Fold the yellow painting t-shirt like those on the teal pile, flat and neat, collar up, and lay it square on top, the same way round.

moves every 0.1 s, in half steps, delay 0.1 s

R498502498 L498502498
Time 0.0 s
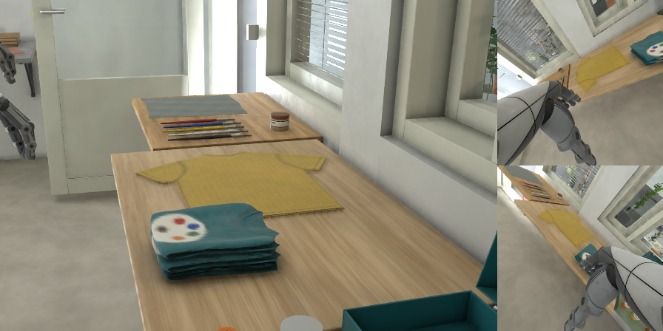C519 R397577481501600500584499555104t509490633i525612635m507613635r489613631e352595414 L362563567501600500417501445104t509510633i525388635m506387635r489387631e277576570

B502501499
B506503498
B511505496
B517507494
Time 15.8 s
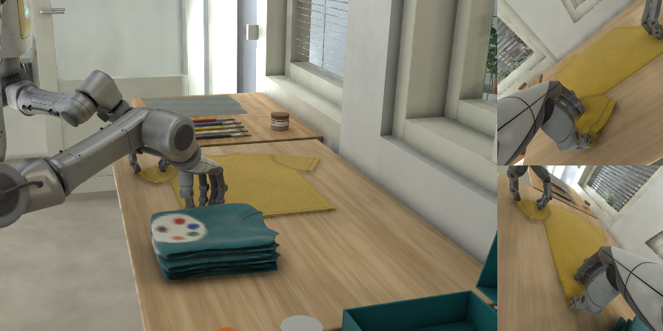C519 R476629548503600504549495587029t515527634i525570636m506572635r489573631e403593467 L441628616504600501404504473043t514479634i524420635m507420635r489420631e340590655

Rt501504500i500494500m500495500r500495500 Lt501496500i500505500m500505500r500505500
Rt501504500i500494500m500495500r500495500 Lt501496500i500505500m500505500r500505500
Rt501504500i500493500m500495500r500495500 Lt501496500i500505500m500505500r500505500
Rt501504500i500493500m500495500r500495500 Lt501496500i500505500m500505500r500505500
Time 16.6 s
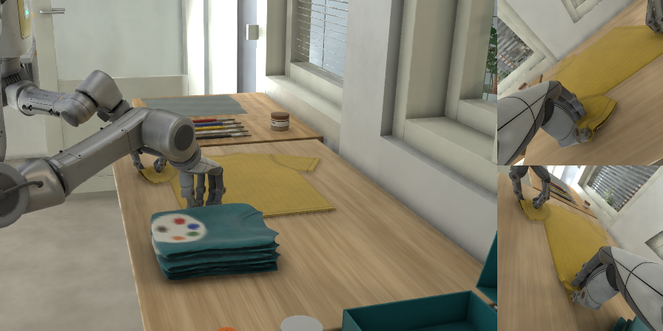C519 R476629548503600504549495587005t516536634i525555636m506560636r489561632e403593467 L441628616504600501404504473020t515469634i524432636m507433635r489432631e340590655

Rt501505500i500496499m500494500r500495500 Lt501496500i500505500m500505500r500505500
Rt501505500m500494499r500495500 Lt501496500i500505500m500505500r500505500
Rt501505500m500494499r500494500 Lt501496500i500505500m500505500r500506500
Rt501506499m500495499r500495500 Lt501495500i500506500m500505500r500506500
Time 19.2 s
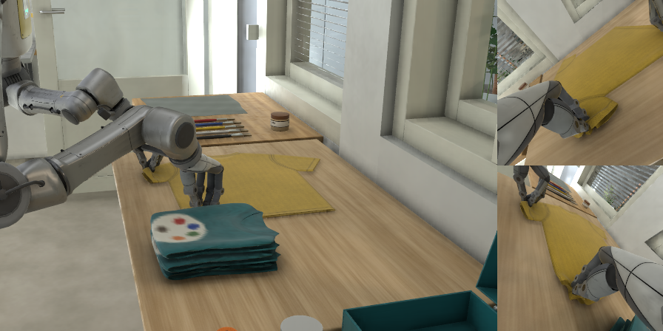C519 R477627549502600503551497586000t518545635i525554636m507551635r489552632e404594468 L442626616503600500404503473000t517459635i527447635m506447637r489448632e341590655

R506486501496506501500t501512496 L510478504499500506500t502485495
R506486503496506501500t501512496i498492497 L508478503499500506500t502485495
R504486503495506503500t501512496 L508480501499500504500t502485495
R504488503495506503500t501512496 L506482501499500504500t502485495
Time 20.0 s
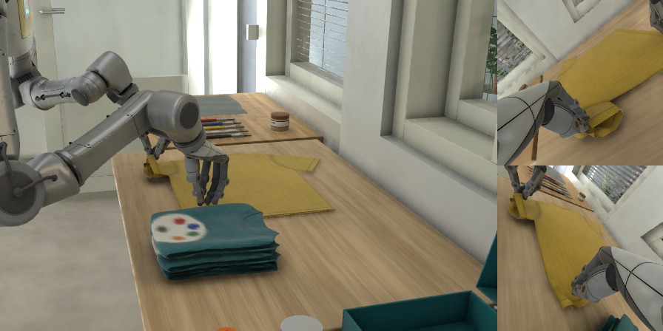C519 R478622549498600498557503582000t517543635i525553635m507554635r489555632e407594472 L444619617497600499404497473000t517459635i527447635m506447637r489448632e348591657

Rt501509498i499498499m500499500 Lt502485495
Rt501510498 Lt502485495
Rt501509498 Lt502485495
Rt501504499i500501500m500501500 Lt502485495
Rt500502499i500502500 Lt502485495
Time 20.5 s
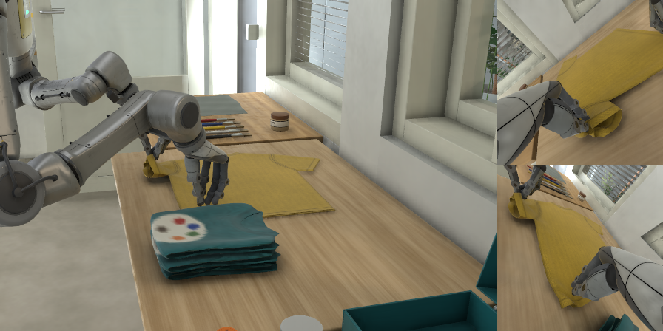C519 R478622549498600498557503582000t517543635i524553635m507554635r489555632e407594472 L444619617497600499404497473000t517459635i527447635m506447637r489448632e348591657

Lt502485495
Rt501505499i500501500m500499500 Lt502485495
Rt501508498i500499500 Lt502485495
Rt501507498 Lt502485495
Rt501504499i500501500 Lt502485495
Rm499500500 Lt502485495
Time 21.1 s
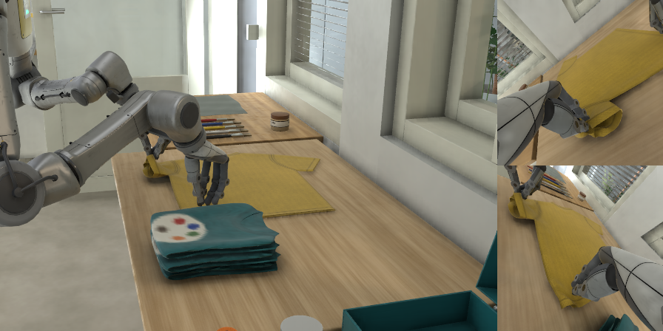C519 R478622549499600498557503582000t517544635i525555636m507555635r489555632e407594472 L444619617497600499404497473000t517459635i527447635m506447637r489448632e348591657

Ri500499499 Lt502485495
Lt502485495
Lt502485495
Ri500501500m501500500 Lt502485495
Rt501503499 Lt502485495
Lt502485495
Lt502485495
Rt501505499 Lt502485495
Lt502485495
Lt502485495
Rt501503499 Lt502485495
Lt502485495
Lt502485495
Rt501504499 Lt502485495
Rt501505499 Lt502485495
Ri500501500 Lt502485495
Lt502485495
Rt501503499 Lt502485495
Lt502485495
Lt502485495
Rt501505499 Lt502485495
Lt502485495
Ri501503501 Lt502485495
R498502500502498498500t500501499i501504501m500503500r500503500 Lt502485495
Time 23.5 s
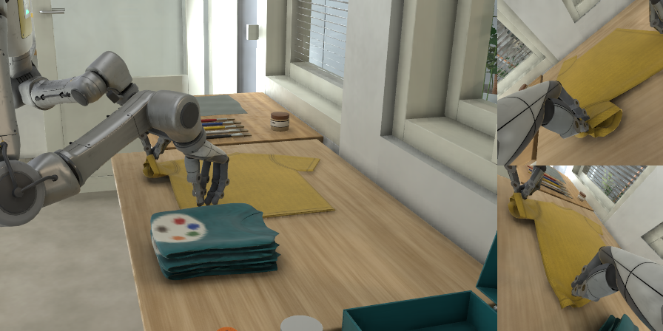C519 R478622549499600498557503582000t517543636i524553635m507555635r489555632e407594472 L444619617497600499404497473000t517459635i527447635m506447637r489448632e348591657

R498504500t498489500i502514502m500514501r500509500 Lt502485495
R498506502502496498500t497479500i502527501m500522501r500521501 Lt502485495
R495508503505494497500t496475499i500524500m500524500r500525500 Lt502485495
R495510503505492497500i499520497m500517499r500518500 Lt502485495
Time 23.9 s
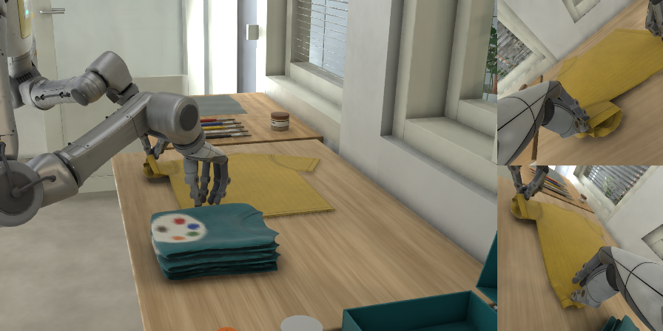C519 R478623550500600499555501584024t515530636i526570639m507571636r489570632e407594471 L444619617497600499404497473000t517459635i527447635m506447637r489448632e348591657

R495512503505494497500i499510498m500510499r500511499 Lt502485495
R497514504505494497500 Lt502485495
R496514501504494499500 Lt502485495
R496516499 Lt502485495
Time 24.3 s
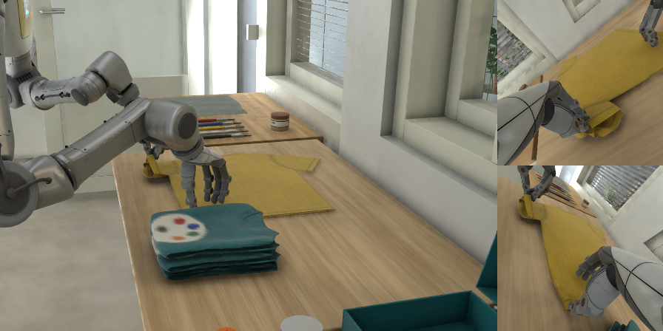C519 R477625550502600503550497587052t513517634i525584636m507585635r489585631e405594469 L444619617497600499404497473000t517459635i527447635m506447637r489448632e348591657

R498516500 Lt502485495
R500516502 Lt502485495
R500514500 Lt502485495
R500512500 Lt502485495
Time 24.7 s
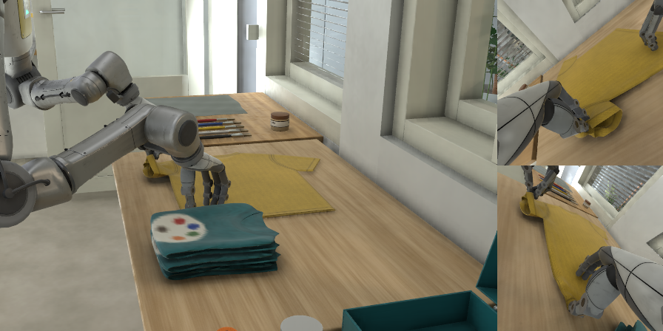C519 R477628550502600503550496587052t513517634i525584636m507585635r489585631e405594469 L444619617497600499404497473000t517459635i527447635m506447637r489448632e348591657

R500508500 Lt502485495
Lt502485495
R500506500 Lt502485495
Lt502485495
Lt502485495
Rt500502500i500499500 Lt502485495
R500506500502500498500t501506500i500496500m500496500r500496500 Lt502485495
R500506500505500497500i500494500m500495500r500495500 Lt502485495
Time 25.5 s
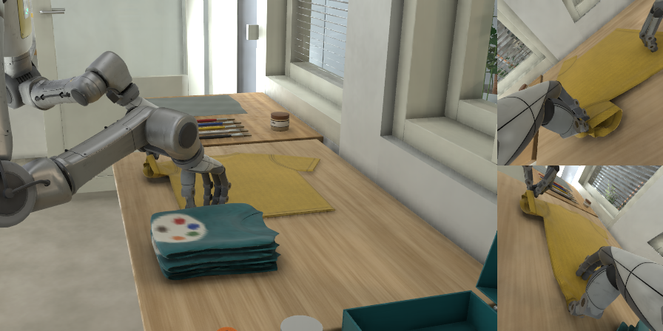C519 R477629551502600503550497587052t513516634i525584636m507585635r489585631e405594469 L444619617497600499404497473000t517459635i527447635m506447637r489448632e348591657

Ri500494500m500495500r500495500 Lt502485495
R500508502t501505500i500494500m500495500r500495500 Lt502485495
R502508502t501505500i500494500m500495500r500495500 Lt502485495
R502508502i500494500m500495500r500495500 Lt502485495
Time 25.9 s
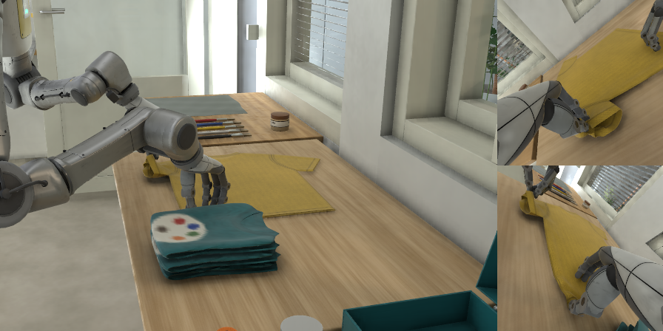C519 R477629551503600504550495587043t513518634i525576636m507578635r489579631e404594469 L444619617497600499404497473000t517459635i527447635m506447637r489448632e348591657

R502508502502500498500t501506500i500494500m500495500r500495500 Lt502485495
Rt501506500i500494500m500495500r500495500 Lt502485495
Rt501507500i500494500m500495500r500495500 Lt502485495
Rt501507500i500494500m500495500r500495500 Lt502485495
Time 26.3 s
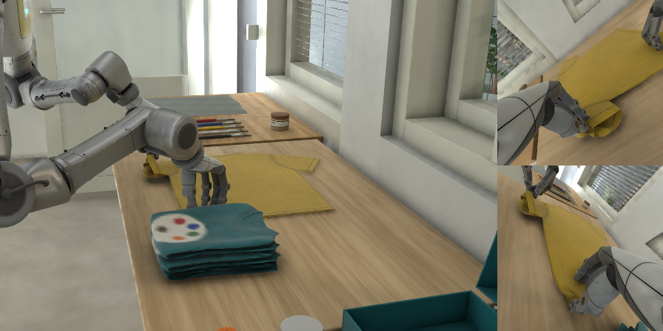C519 R478629551503600504550495587034t514520635i525569636m507572635r489572631e404594469 L444619617497600499404497473000t517459635i527447635m506447637r489448632e348591657

R500508502t501508500i500494500m500495500r500495500 Lt502485495
Rt501503499i500494499m500495500r500495500 Lt502485495
R499508504i500493499m500495500r500495500 Lt502485495
R499508504i500494500m500495500r500495500 Lt502485495
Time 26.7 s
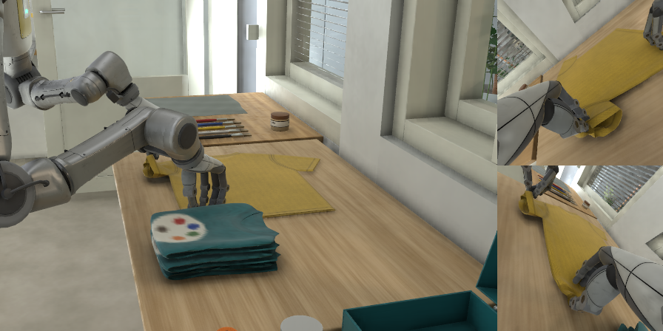C519 R478629551503600504550495587025t514523635i525563636m507567635r489567631e404594469 L444619617497600499404497473000t517459635i527447635m506447637r489448632e348591657

R501508504m500495500r500495500 Lt502485495
Ri500495500m500495500r500495500 Lt502485495
R502508502i500494499m500495500r500495500 Lt502485495
R501506504m500494500r500494500 Lt502485495
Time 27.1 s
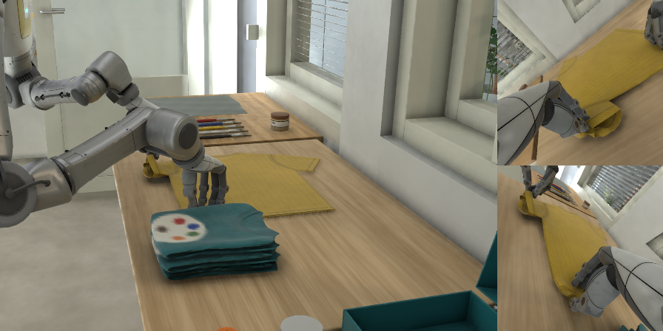C519 R478629552503600505549494587020t514522634i525556636m507560636r489560632e405594469 L444619617497600499404497473000t517459635i527447635m506447637r489448632e348591657

R501506504i499496499m500494500r500494500 Lt502485495
Rm500494499r500494500 Lt502485495
R500506502t501506500i499500500m500499499 Lt502485495
R500506502t501512499i499497499m499498499 Lt502485495
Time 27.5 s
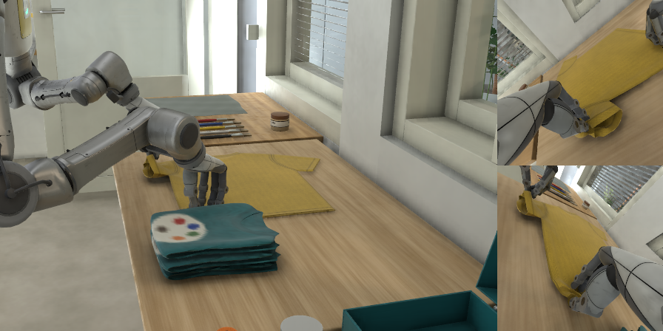C519 R478629552503600505549494587014t514522634i525551635m507553635r489553632e405594470 L444619617497600499404497473000t517459635i527447635m506447637r489448632e348591657

Rt502516498i499495498m499498499 Lt502485495
R502506502t501514498i499495498m500496499 Lt502485495
Rt501509498m500496499 Lt502485495
Rt500509498m500496499 Lt502485495
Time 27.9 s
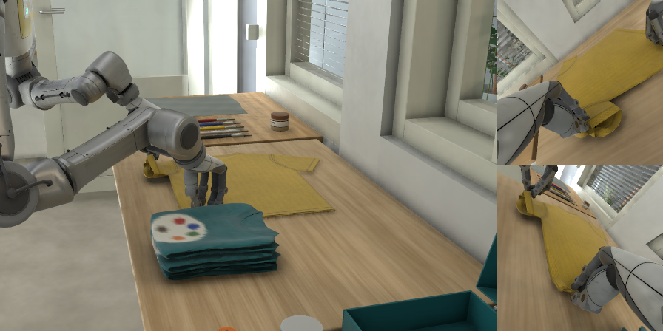C519 R479629553503600505549494587002t516532633i524549634m507552635r489552632e405594470 L444619617497600499404497473000t517459635i527447635m506447637r489448632e348591657

Rt501509498 Lt502485495
Rt501509499 Lt502485495
Rt501509498 Lt502485495
Rt501516496i498493497m499495498 Lt502485495
Rt502522493i497490496m499493497 Lt502485495
Rt502522492i497490495m499493496 Lt502485495
Rt502522492 Lt502485495
R500502500t502522492 Lt502485495
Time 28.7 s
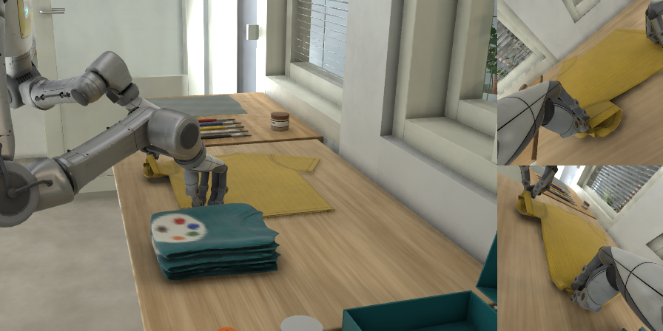C519 R479629553503600505549494587000t516534634i525549634m506551635r489552632e405594470 L444619617497600499404497473000t517459635i527447635m506447637r489448632e348591657

R502496500498502502500t502522493 Lt502485495
R504490501495506503500t502521493e516504513 Lt502485495
R506484501495508503500t502521493e517504517 Lt502485495
R506482501495506503500t502521493 Lt502485495
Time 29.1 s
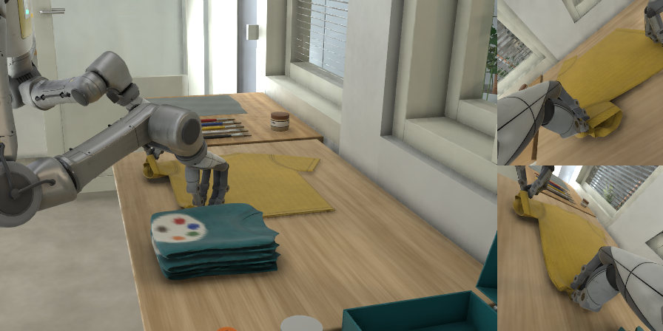C519 R479627553502600502553497585000t516534634i526549634m505552635r489552632e406595472 L444619617497600499404497473000t517459635i527447635m506447637r489448632e348591657

R506482501493506503500t502522493 Lt502485495
R506486501493506503500t502521493 Lt502485495
R504488501495506503500t502522492 Lt502485495
R504492501t502521492 Lt502485495
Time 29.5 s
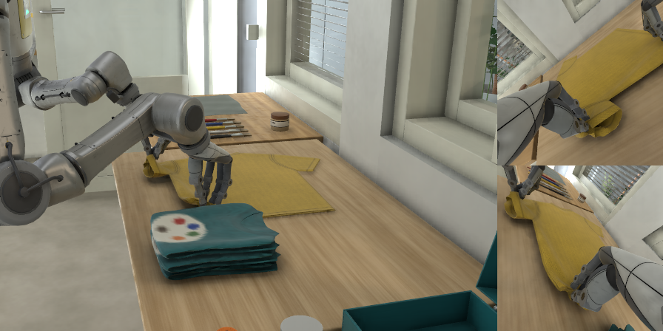C519 R480623553499600499556501583000t516535634i526549634m505552636r489552632e408595474 L444619617497600499404497473000t517459635i527447635m506447637r489448632e348591657

Rt502521492 Lt502485495
Rt502521493 Lt502485495
R498502500t502521493 Lt502485495
Rt502521493 Lt502485495
Rt502521493 Lt502485495
Rt502522493 Lt502485495
Rt502522493 Lt502485495
R500502500500502500500t502521492 L502500500t502485495
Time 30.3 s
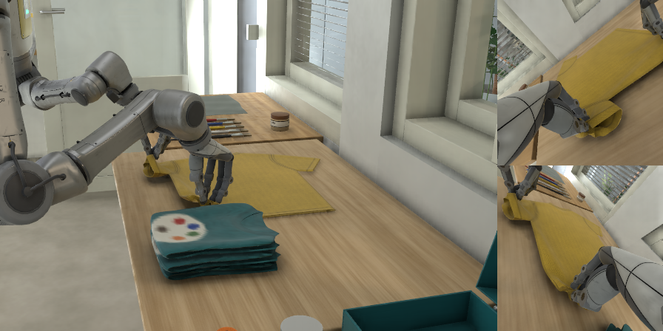C519 R481622553499600498557502582000t516535634i526550634m505552636r489552632e409595475 L444619617497600499404497473000t517459635i527447635m506447637r489448632e348591657

R502500500498506502500t502521492 L506496501498500502500t502485495
R504500501496510501500t502521492 L510490502497498506500t502485495
R506500501495512503500t502522493 L514488502499498506500t502485495
R506498503495514503500t502522493 L516486503499500506500t502485495
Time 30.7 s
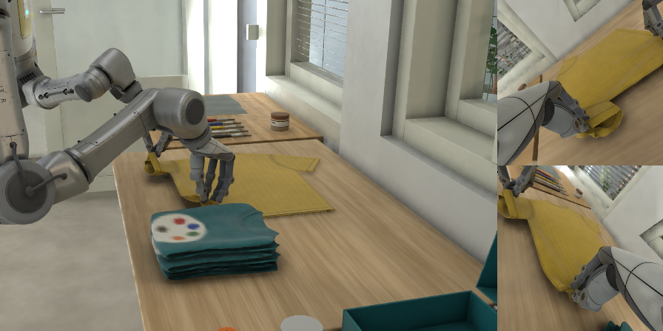C519 R481622553497600496562505578000t516535634i526549634m505552636r489552632e410596477 L446617617494600498404494472000t517459635i527447635m506447637r489448632e352591657

R506498503495516503500t502522493 L520486503499500508500t502485495
R508498503493518505500t502521492 L521484506498500510500t502485495
R510498504493520507500t502521492 L525482508498500512500t502485495
R512498504493522507500t502521492 L527482507496500512500t502485495
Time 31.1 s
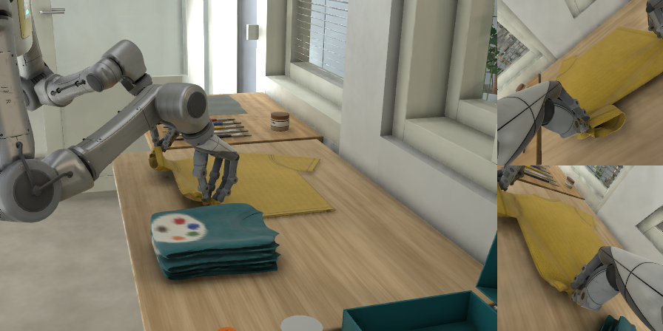C519 R483621553492599492571511569000t516535634i526550634m505552636r489552632e411597483 L450613619487599496405487473000t517459635i527447635m506447637r489448632e361592657

R512500502493524507500t502522492 L531484507496500512500t502485495
R512500502492524509500t502522493 L533486507498500514500t502485495
R513500504492524509500t502522493 L537488510498500514500t502485495e582490505
R515500505492526511500t502522492e548494528 L539488510495498515500t502485495e582486505
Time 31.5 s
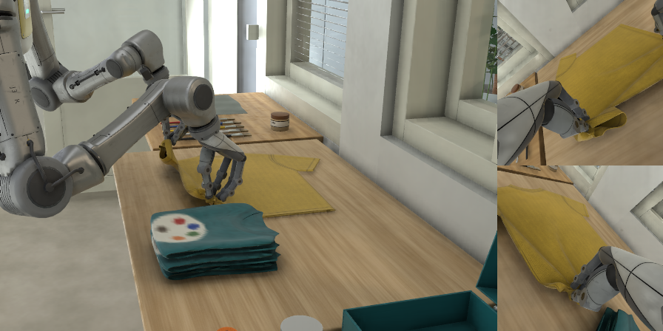C519 R485620554484598489582519554000t516535634i526550634m505552636r489552632e414598491 L457609621477597494407476473000t517459635i527447635m506447637r489448632e373591657

R515500505492526513500t502521492e560486516 L543488511495498517500t502485495
R518500501492528513500t502521492e565484513 L547490510495500517500t502485495
R518500501494528513500t502521492e558486518 L549494510495500515500t502485495
R518500503494528513500t502522492e551486525 L549500512495500515500t502485495
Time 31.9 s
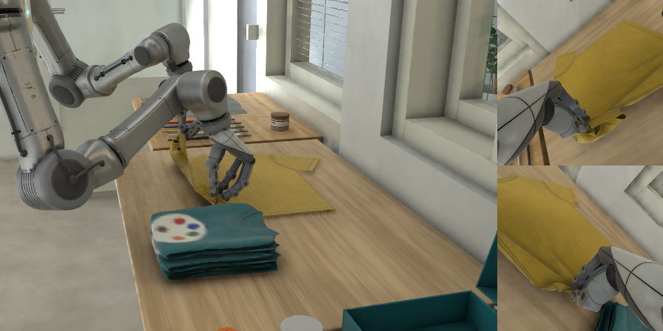C519 R488620555474596488588529538000t516535634i526550634m505552636r489552632e421596492 L465607623466594490410465474000t517459635i527447635m506447637r489448632e384589657

R518502503496528513500t502522492e551484523 L550506516495500515500t502485495
R520506501496528513500t502522492e549484520 L550512516496500513500t502485495e572464518
R520508501498528514500t502521492e545486522 L548516514496500512500t502485495e568456531
R518508501498528512500t502521492e544484517 L546520516496500510500t502485495e564452533
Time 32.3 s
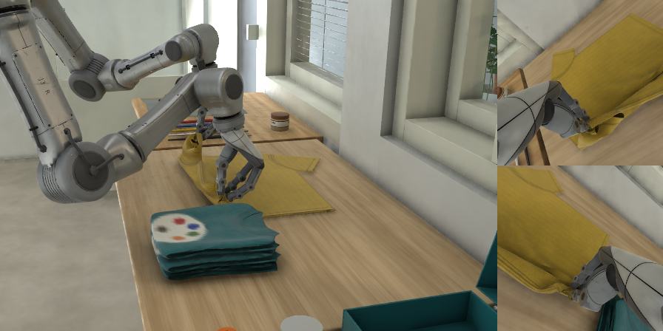C519 R492620556460591493590540515000t516535634i526550634m505552636r489552632e431593496 L477609626454588487415452476000t517459635i527447635m506447637r489448632e400582659

R514510500498528512500t502521492e540484513 L542522515496500510500t502485495e557456524
R514510498498526512500t502522493e534486514 L538522512499498508500t502485495e551464508
R512508498500524510500t502522493e535484508 L537522510499498508500t502485495
R512508498501522508500t502522493e534486504 L533522507497500506500t502485495
